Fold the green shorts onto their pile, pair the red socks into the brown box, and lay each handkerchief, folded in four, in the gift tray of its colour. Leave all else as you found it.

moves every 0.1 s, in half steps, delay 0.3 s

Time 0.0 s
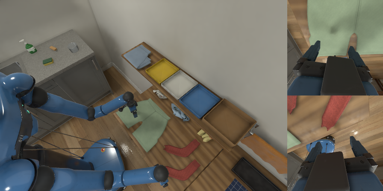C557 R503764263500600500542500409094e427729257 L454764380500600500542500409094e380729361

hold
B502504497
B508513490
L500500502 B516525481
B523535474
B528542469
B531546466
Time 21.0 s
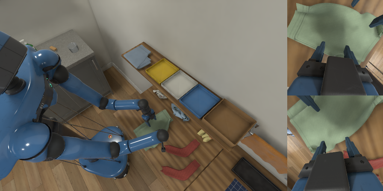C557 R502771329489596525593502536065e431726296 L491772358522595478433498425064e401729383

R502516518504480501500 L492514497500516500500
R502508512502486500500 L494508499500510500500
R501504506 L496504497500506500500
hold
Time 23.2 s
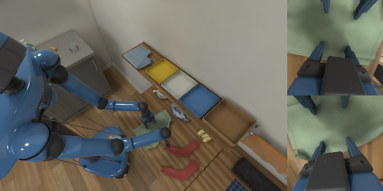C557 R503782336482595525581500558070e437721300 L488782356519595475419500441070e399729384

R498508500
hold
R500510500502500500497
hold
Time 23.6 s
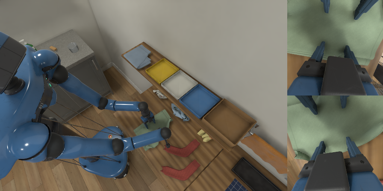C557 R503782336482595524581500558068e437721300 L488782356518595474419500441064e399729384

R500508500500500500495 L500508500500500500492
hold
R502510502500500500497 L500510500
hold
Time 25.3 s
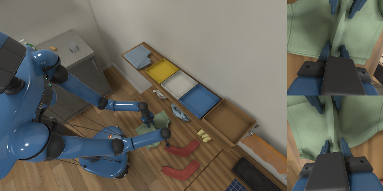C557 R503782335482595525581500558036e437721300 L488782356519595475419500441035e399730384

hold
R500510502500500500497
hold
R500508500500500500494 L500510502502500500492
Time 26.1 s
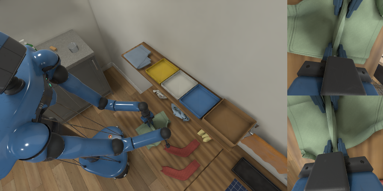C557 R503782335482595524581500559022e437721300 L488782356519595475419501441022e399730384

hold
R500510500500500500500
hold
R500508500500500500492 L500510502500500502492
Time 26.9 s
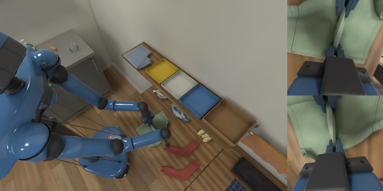C557 R503782335482595525581500559011e437721300 L488782356519595475419500441013e399730384

hold
L498510502
R500508500
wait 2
R498510500
hold
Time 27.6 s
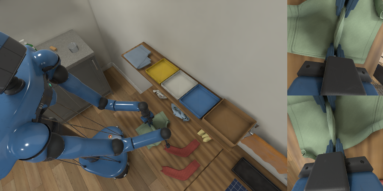C557 R503782336483595525581499558011e437721300 L488782356519595474419500441012e399730384

hold
R500508500
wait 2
R500498500 L498502502502502500500
R500486500502500498500 L498488502504502499500
R500468502503500496500 L500468502504502497500
R500448500505500495500 L500450502505502495500
R500438502505500495500 L500438502505502493500
R500434502505502493500 L500432502507502493500
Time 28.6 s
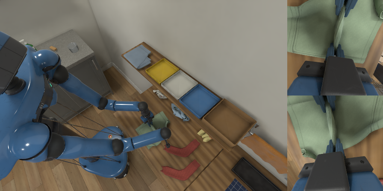C557 R503781336483595526581499559010e436722300 L488781356519595475419501441011e398730384

R500434502507502491500 L501432504507502491500
R500434502509502489500 L501432504509502489500
R501432506510502487500 L501434506510504487500
R501432506510504483500 L503434506512504483500
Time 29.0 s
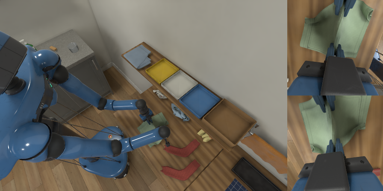C557 R503768336488595529581493558010e434724299 L488768357524595479418508443011e398730383

R499432508513504481500 L503432508513504481500
R497432510514504482500 L501432510513504481500
R499430510513504481500 L501432510513504481500
R499430508513504481500 L504432513513504481500
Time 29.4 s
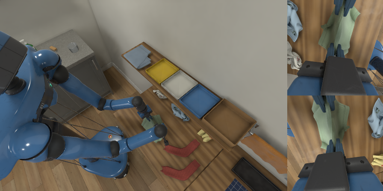C557 R503753337499593536581480555010e431726298 L489754358533593486418521446011e397730382

R499432508513504481500 L504432513511506481500
R501432510510506483500 L504432513511506481500
R500432512510506483500 L504432515510506483500
R500432514508508483500 L504432517510508483500
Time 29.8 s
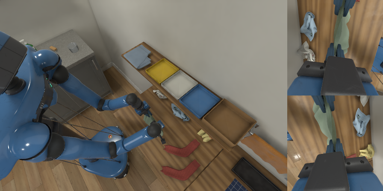C557 R503738339513589544579463550010e429727297 L490738361546589493421537451011e397730380

R500434516508508485500 L506434519508508485500
R500434518508508485500 L507434521508508485500
R500436518508508483500 L509432521508508483500
R502434518508508483500 L507432521508508483500
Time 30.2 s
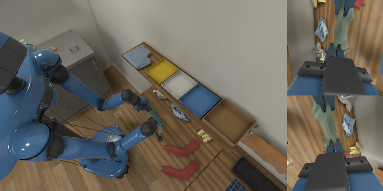C557 R503723341527582550575450542010e429727297 L491723364557582497424551459011e399729380

R501434520508508485500 L507434521506508485500
R502434518508508485500 L509436521506506485500
R499434520508506483500 L509434523508506483500
R500434518508506485500 L507434523508508483500
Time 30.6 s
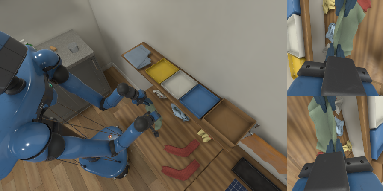C557 R503709345540575553571438534010e431726300 L492708368567575498429562467011e404727380

R500434518506508485500 L505432521506508485500
R500432518506508485500 L505434521506508487500
R500432518506508487500 L505432521506508487500
R498432518506508487500 L505432521504508486500
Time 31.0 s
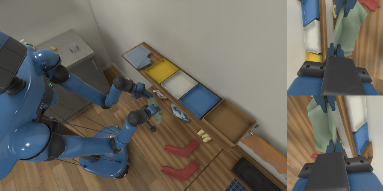C557 R503694350551567554565429527010e434723304 L494694373575566497436572474011e409723382

R498434518504508486500 L505432521504508486500
R498434518504508486500 L503434521504508486500
R498436516504508486500 L502436518504508486500
R496442514504508488500 L502442516504506488500
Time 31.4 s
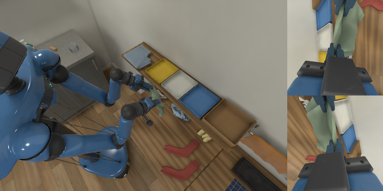C557 R503679354561558553558421520010e438718309 L496679378581558495442579481011e416718384

R496456512503506490500 L502458512503504490500
R499472508503504494500 L501472508503504492500
R499486504501502496500 L499484504
R500496500500500498500 L500494500
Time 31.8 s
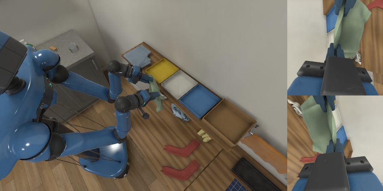C557 R503666357569551551551415514010e442712317 L496666382586551492449585487011e422712388

hold
hold
hold
hold
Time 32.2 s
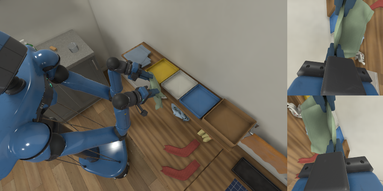C557 R503662359572548550549414513010e442710319 L497662383587548491451587489011e424711389

hold
hold
hold
hold
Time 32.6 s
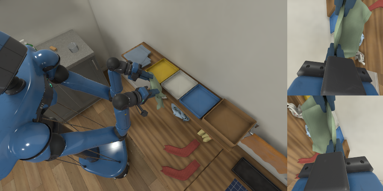C557 R503662358572548550549414513010e442711318 L497662383587548491451587489011e424711389

hold
B499501507
B498504521
B496507537
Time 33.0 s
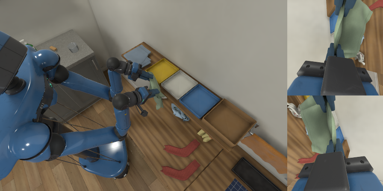C557 R503662358572548550549414513010e442711318 L497662383587548491451587489011e424711389

B494509550
B493510560
B492511567
B492511568
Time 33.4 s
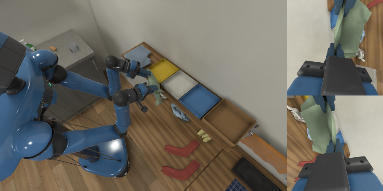C557 R500662368568548555548414515010e442711325 L493662392588548497452587486011e419711394

B492511567
B493510561
B494508551
B496506539
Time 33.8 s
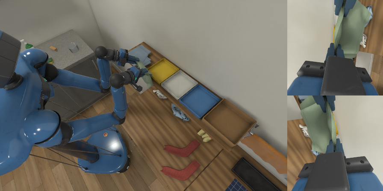C557 R485662401557548567544414525010e437711347 L473662424587548513456587476011e401711410

B498504524
hold
hold
B500500500
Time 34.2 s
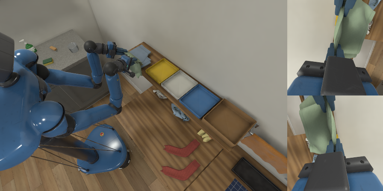C557 R469662425545548575540414531010e430711363 L453662445584548527460587470011e385711420

hold
hold
hold
hold
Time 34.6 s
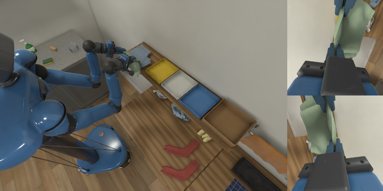C557 R468662426544548576539414532010e429711365 L452662446583548528460587469010e383711421

hold
hold
hold
hold
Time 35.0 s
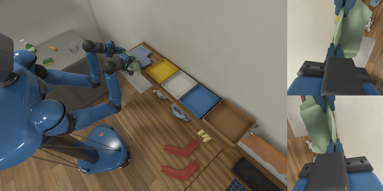C557 R467662427544548576539414532010e429711365 L451662447583548528461587469010e383711421

hold
hold
hold
hold
